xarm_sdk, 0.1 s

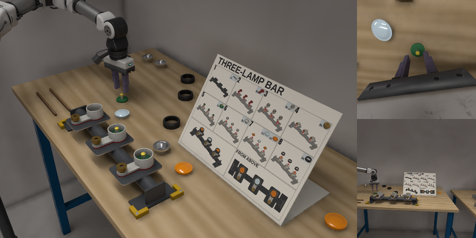R 635 -139 57, -1 0 -100, -26 97 0, 36. Base. Camera 73 -1262 711, 50 68 -54, 80 -59 -1
arm.set_servo_cartesian([635.2, -138.9, 57.1, -179.9, -0.4, -165.1])
arm.set_gripper_position(277)
base.move(0.0, 0.0, 0.0)

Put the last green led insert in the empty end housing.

arm.set_servo_cartesian([635.0, -137.5, 48.1, -179.9, -0.4, -165.1])
base.move(0.0, -0.1, 0.0)
